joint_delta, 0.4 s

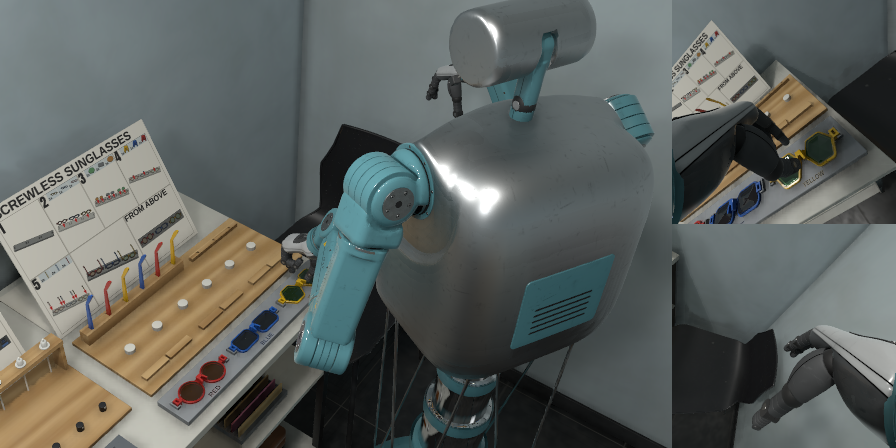R joints 35 10 -12 119 9 -112 16, 485 -201 309, 0 0 -100, 100 0 0, 96, tips 15 -12 123, 21 106 124, 4 106 125. L joints -7 20 -28 118 -20 -81 66, 351 217 60, 2 -4 -100, -85 -52 0, 14, tips 15 -26 124, 15 -68 126, 6 -43 74. Torso joints 425. Base. Camera -757 772 1264, 66 -38 -65, -45 -89 7

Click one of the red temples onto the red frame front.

R499500500502500499500500 L500500499501500499501499t500500500i500500500m500500500 B498499512
